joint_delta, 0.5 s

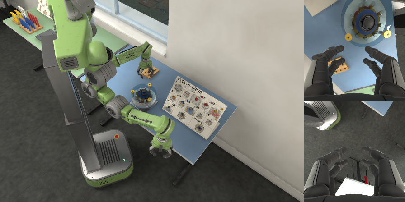R joints 58 -27 89 54 112 156 87, 284 -519 354, -1 0 -100, 85 -53 0, 34, tips 18 -25 146, 18 25 147, -18 25 146, -18 -25 146. L joints -5 -19 48 81 126 140 135, 437 166 230, 1 0 -100, -100 -7 -1, 50, tips 18 33 147, 18 -33 147, -18 -33 147, -18 33 147. Torso joints 848. Base. Camera 17 -1002 1462, 24 58 -78, 94 -34 4

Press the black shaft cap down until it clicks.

done
